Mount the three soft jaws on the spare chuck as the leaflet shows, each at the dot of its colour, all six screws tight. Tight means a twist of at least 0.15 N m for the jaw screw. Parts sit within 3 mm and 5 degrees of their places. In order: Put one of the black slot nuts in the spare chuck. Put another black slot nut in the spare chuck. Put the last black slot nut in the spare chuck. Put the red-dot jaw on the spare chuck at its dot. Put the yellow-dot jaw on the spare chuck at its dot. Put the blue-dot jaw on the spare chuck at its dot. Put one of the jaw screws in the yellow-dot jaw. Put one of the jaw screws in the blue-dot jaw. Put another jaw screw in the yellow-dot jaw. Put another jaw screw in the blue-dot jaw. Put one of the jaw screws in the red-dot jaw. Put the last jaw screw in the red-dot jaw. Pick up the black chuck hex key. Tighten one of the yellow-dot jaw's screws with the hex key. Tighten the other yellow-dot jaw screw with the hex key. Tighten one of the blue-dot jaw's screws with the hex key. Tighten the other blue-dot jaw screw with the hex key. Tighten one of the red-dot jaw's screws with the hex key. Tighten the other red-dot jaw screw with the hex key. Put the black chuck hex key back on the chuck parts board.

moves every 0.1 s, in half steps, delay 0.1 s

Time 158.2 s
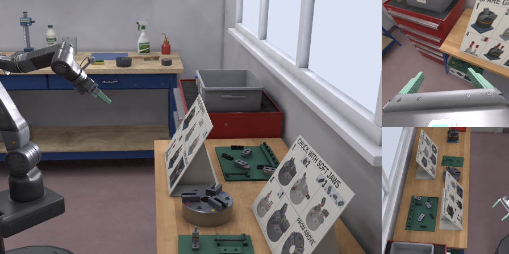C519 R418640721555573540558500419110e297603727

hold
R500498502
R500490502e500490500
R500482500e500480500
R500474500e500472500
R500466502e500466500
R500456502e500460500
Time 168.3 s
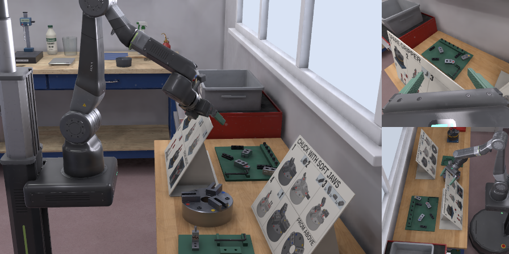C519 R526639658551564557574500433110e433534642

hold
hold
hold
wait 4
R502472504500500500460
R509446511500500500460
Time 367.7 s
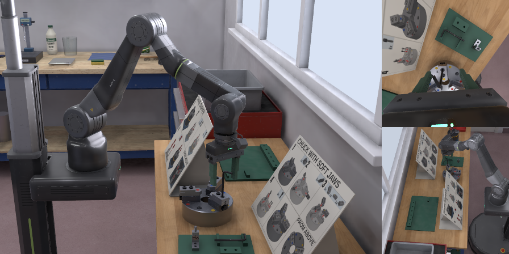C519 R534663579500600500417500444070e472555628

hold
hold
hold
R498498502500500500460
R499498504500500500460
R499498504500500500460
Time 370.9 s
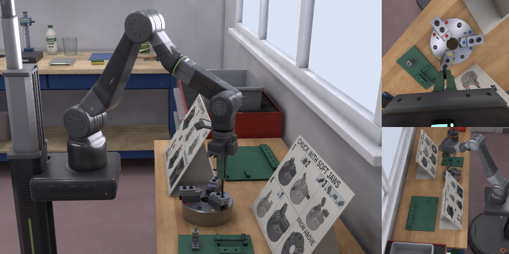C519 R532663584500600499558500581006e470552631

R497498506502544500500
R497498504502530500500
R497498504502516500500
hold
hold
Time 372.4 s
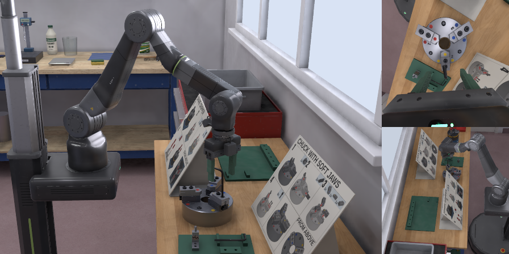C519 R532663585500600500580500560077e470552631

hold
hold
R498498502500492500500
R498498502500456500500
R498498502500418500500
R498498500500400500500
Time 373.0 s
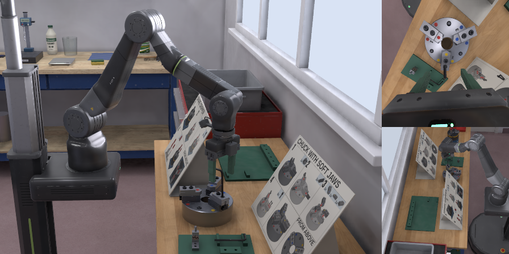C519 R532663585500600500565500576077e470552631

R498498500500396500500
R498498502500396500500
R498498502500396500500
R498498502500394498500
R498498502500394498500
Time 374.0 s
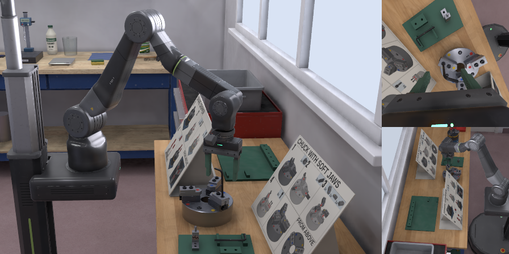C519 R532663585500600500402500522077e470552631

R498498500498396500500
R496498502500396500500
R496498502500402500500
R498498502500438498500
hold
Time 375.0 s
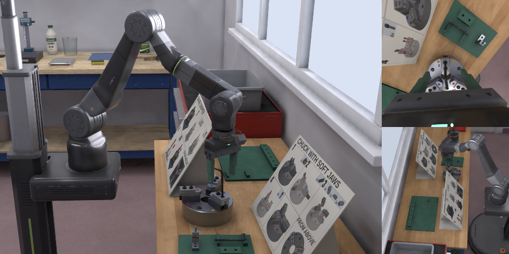C519 R532663585500600500420500440077e470552631

R498498502500500500460
R498498502500500500460
R498498502500500500464
hold
hold
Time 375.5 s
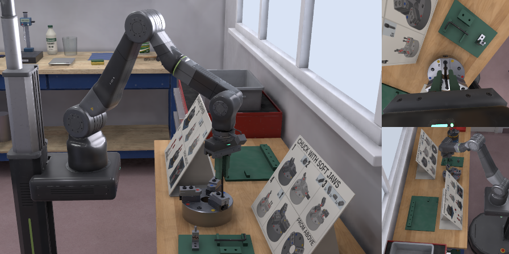C519 R532663585500600500420500440006e470552631

hold
hold
R496498502500506498500
R498498502500528498500
R500498502500552500500
R500498502500560500500
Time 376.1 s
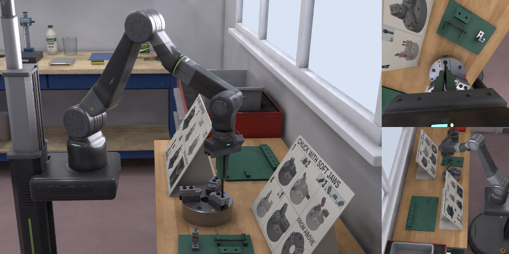C519 R532663585500600500410500457006e470552631

R501498504500556500500
R498498502498544500500
R498498502498532500500
R498498502498518500500
hold
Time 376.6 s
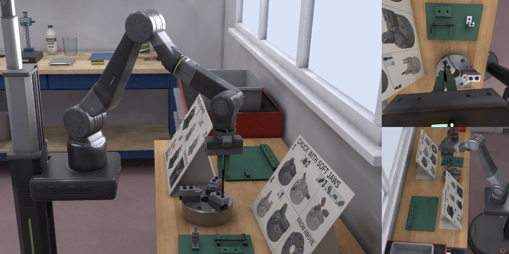C519 R533663585501600500401501489007e470552631

hold
R496498501502474502500
R496498499506448501500
R498498496508460503500
R499498496508486503500
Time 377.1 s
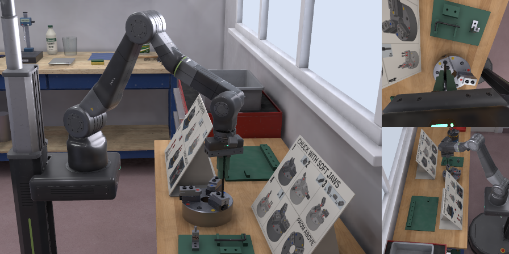C519 R533663584498600504406500466006e471554630

R500496498
R498494500
R498488500
R498482500
R498476500
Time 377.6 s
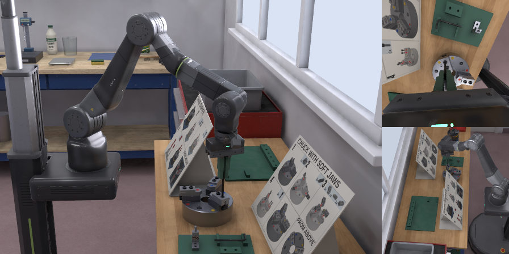C519 R533661584498600506406500465006e471554629

R499480504498506500500
R499482508492536503500
R500486512485570506500
R500494516479586507500
R500504518478588505500
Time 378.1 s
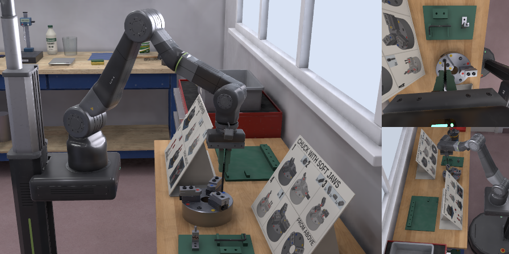C519 R533657585496600499400496500006e470552632

R498512518478586501500
R498512516480576499500
R500506512486546498500
R499502506
hold
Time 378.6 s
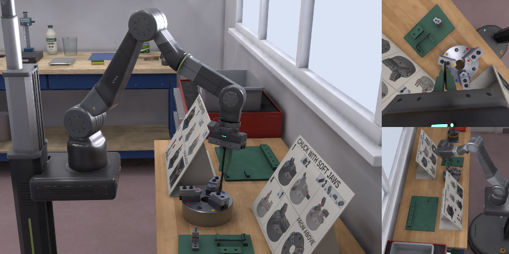C519 R534660589491599487418500558006e472552637

hold
hold
R498498500500502500500
hold
hold
hold
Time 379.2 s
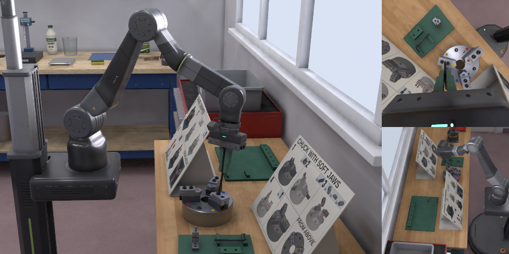C519 R533660589491599487419500558006e472552637

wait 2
R493500511502500498500
R488502520
R492502515502500498500
R497502506
R498502502
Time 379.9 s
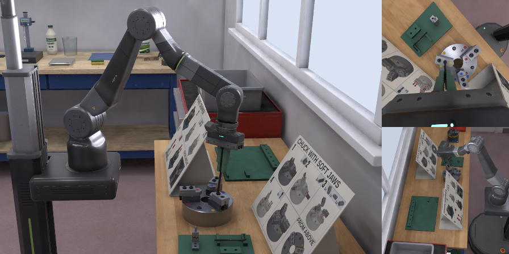C519 R532661591492599488419500558006e471551638

R498502502
hold
R499502504
R501502506
R501502504502498500500
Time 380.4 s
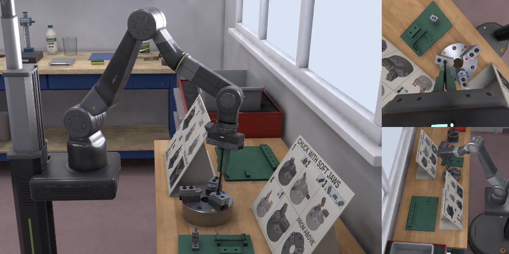C519 R533661592492599488419500558006e472551638

R496500502506494497500
R494498501507492495500
R494498497511506491500
R495498493513516488500
R493498493515492492500
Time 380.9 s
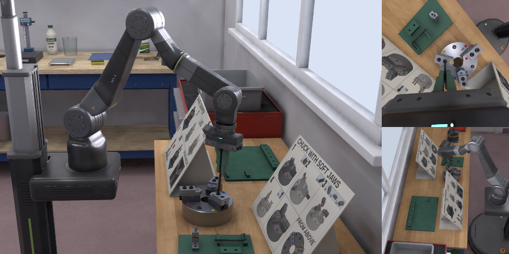C519 R532661591496600494419501559006e470551637

R491498495513468494500
R493498495509502493500
R495500495507546493500
R495500495505526493500
R494500497505486495500
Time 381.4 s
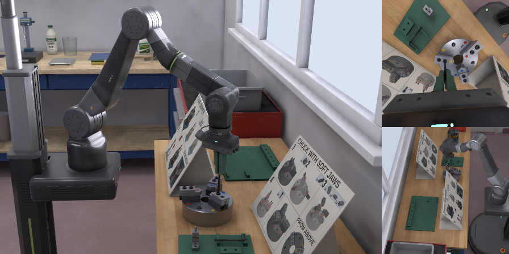C519 R531661589505600505424500565006e467550633

R494500499504480498500
R496500499
R496500501
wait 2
R498500500498500500540
R498500500498500500540
R498500500498500500540
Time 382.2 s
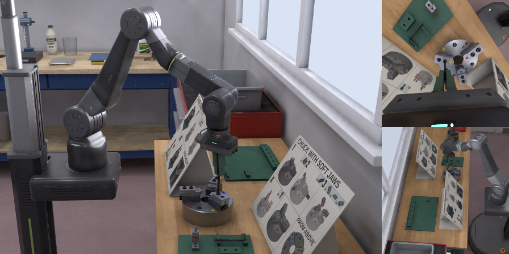C519 R531661589506600507419500558006e467550632

R498500500498500502540
R498500500498500500540
R498498502500500500533
hold
hold
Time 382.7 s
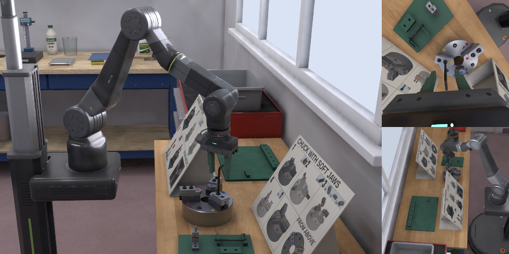C519 R531662588505600507419500558047e467550632

hold
hold
R509494505494500503500
R530488512489500507500
R544486510487500508500
R544492500
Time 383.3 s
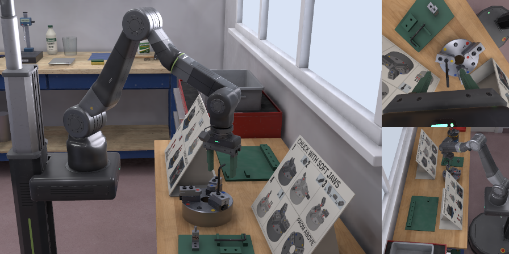C519 R534661589502600503419500558070e469551633

R539498487498498500500
R539498473
R529498460500496500500
R510500450500494500500
R488500451
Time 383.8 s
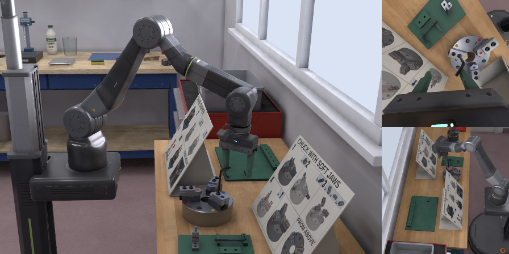C519 R545660583500600500417500556071e477558629

R465498462500496498500
R451498482
R446498503498494500500
R453498524
R465498543500496500500
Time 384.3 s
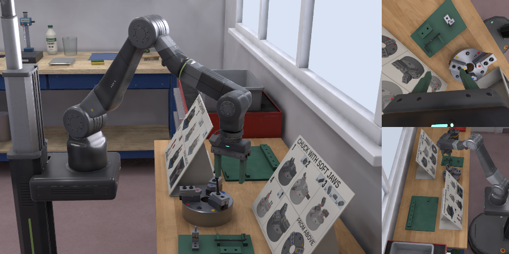C519 R536660577500600500415500553070e473555627

R485500554500496500500
R509500555500494500500
R530500546
R546498528500496500500
R549498506500496500500
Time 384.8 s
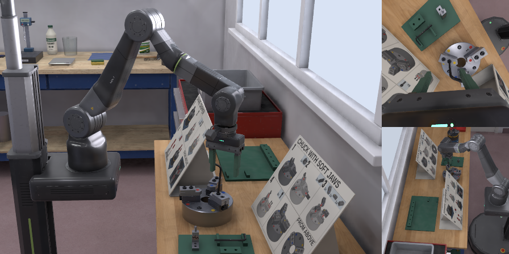C519 R537661589500600499413501550070e472553634

R546498482500496500500
R531500462502496500500
R514500450500494500500
R490498451
R469498460500496498500
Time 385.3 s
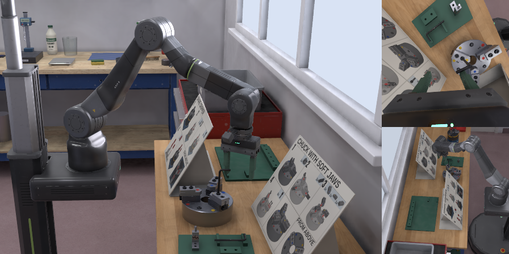C519 R545661581500600500411500545070e478559628

R453498480500496498500
R446498501500496500500
R450500523500494500500
R463500541
R483498553500496500500
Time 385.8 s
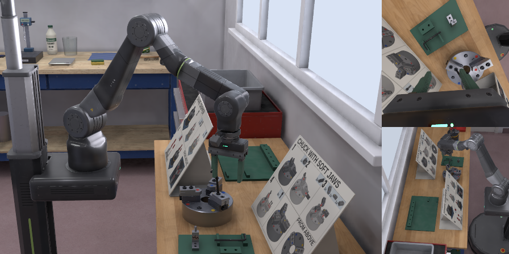C519 R534661580501600500409501542070e470553630

R505498556500494502500
R526500547
R544500531500496500500
R551498507500496500500
R549498486500496500500
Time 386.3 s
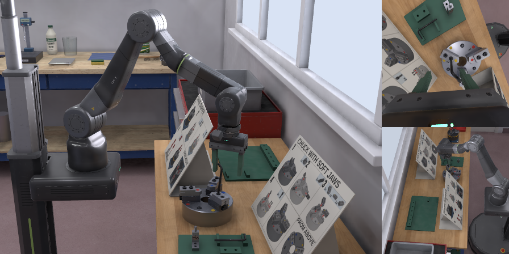C519 R538661590500600500408500538070e473553634

R534500465500496500500
R514500452500496498500
R492498451500496498500
R471498459500494498500
R454498476
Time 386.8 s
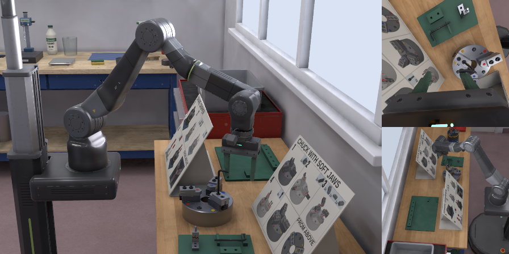C519 R545662581500600500406500535071e478559629

R445498497500496500500
R450498521500494500500
R461498539498494500500
R478500551
R503500556500496502500
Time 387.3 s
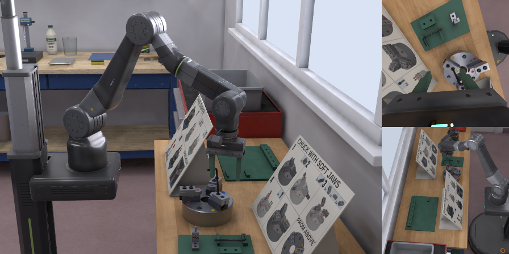C519 R534662582501600500405501530070e471553630

R527500549500494500500
R543500535
R548498512500496500500
R547498486
R536500467500496500500
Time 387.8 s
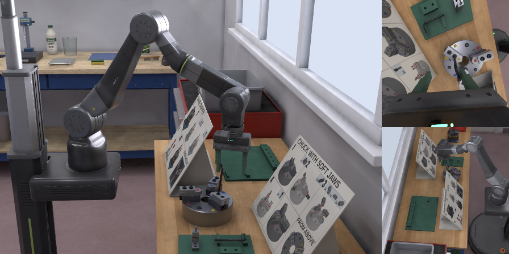C519 R542662591500600499403500526071e476556634

R518500453500494500500
R496498450
R472498457500496498500
R456498473500496498500
R447498495500494500500
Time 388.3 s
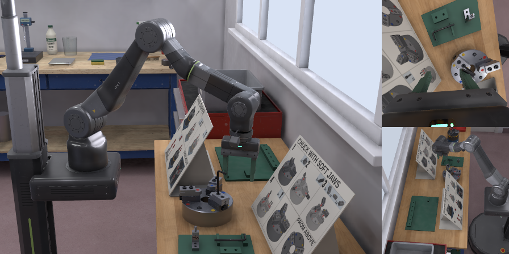C519 R543662580500600500402500522070e476558628

R448498517
R459498538500496500500
R476500549500496500500
R495500551
R512498543
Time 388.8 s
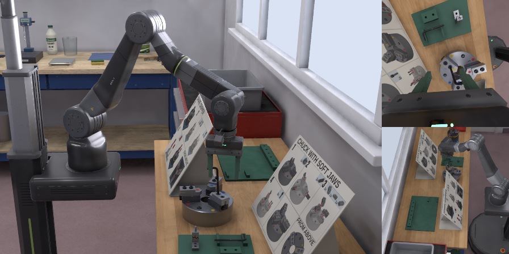C519 R533663586500600500402500519070e471552632

R521498534
R521498521
R516500512
R511498507
hold
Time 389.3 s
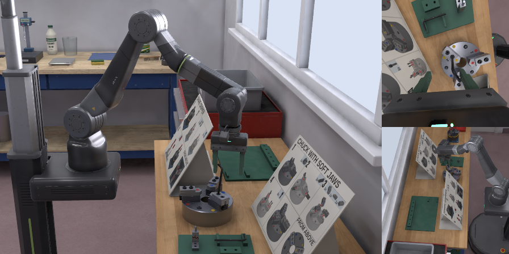C519 R538663593500600500402500518070e473553635

R494498501
R478498499
R465496492
R457496481
R463498479
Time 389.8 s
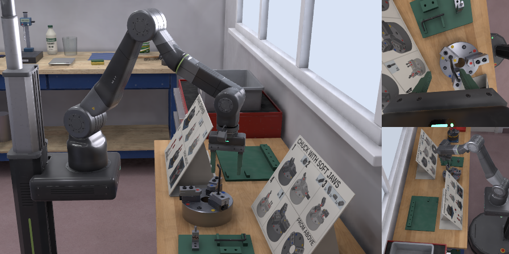C519 R534662592500600500402500518070e469551634

R480498488
hold
hold
hold
R498498502500500500460
R498498502500500500460
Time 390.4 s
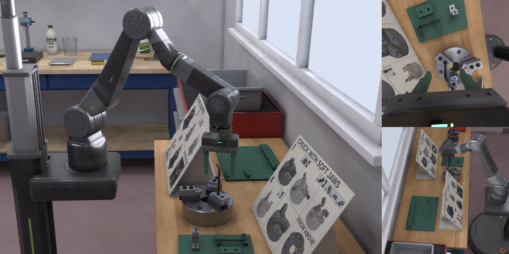C519 R530662590500600500402500518070e468550634

R496500502500500500460
R496500501500500500460
R498498500500500500464
hold
hold
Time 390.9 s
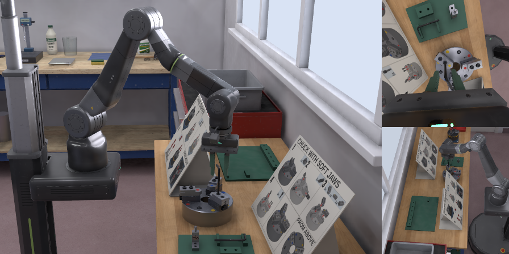C519 R530663589500600500402500518030e469551634

R496498502
hold
hold
R498498502500510500500
R500498502500542500500
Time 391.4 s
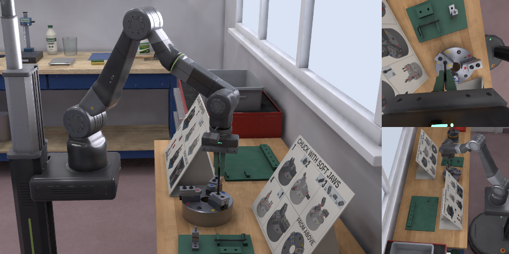C519 R530663589500600500402500519006e468551634

R502498500500572500500
R502498500500582498500
R502498500500580498500
R500498500500570500500
R500498500500556500500
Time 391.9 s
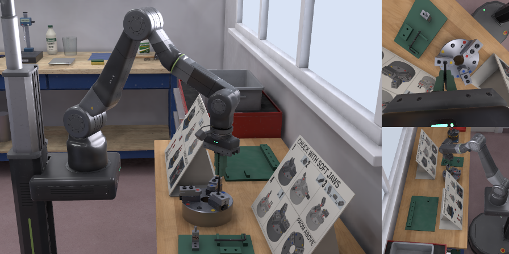C519 R531663589500600500437500578006e469551633

R500498500500542500500
R498498500500530500500
hold
R498498502500506502500
hold
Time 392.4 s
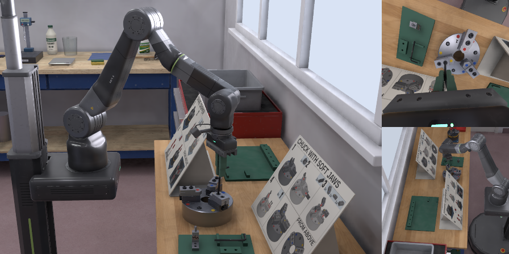C519 R531663589501600500456501590006e469551633

hold
R498498502500512500500
R498498502500520500500
R498498502502516500500
hold
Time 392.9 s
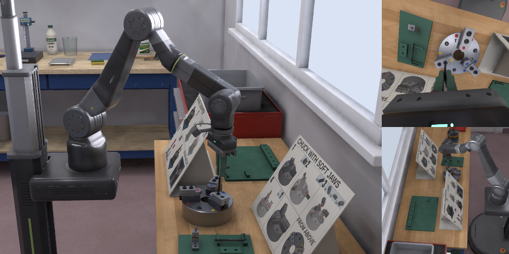C519 R532663588501600499463501593007e469551633

hold
hold
R496498502502470498500
R492498503503444496500
R492498501505458493500
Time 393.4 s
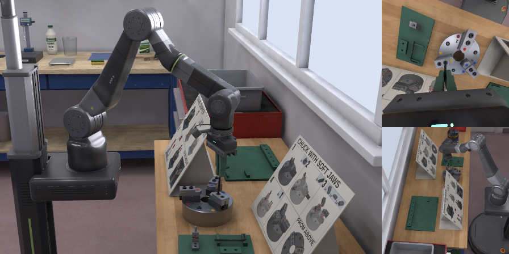C519 R531663588502600501445500584006e468551633

R492496499505484493500
hold
R496492501500500498500
R496488502
R496484502
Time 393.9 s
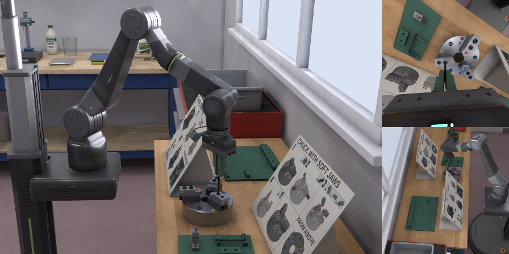C519 R531662588506600504439500580006e467550632

R498482502
R498478502500506500500
R497476510504536501500
R496476519507566505500
R497482523509584507500
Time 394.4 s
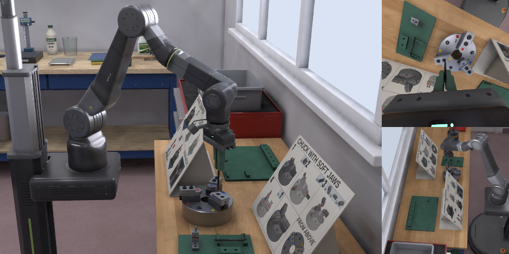C519 R530656590505600505462497592006e464548634

R497490525509590507500
R495496525509590507500
R495498525509590509500
R497498525509590509500
R497498525509590509500
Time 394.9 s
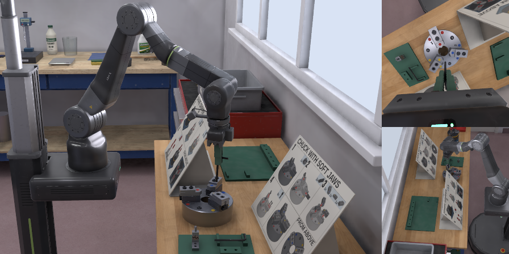C519 R530655596504599510544490589006e464547636

R495500523507590511500
R495502523508590513500
R497506525508590513500
R497508525508590513500
R497514523506584513500
